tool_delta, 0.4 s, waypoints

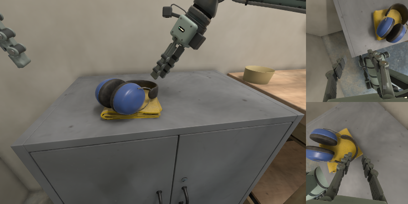R 24 130 422, -51 85 16, 58 20 79, 34. L -277 51 238, 11 97 22, 99 -12 7, 70. Camera 220, 0 50 87, 100 0 0

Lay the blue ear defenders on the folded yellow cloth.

R469517401501500500500 L501500500501500500500
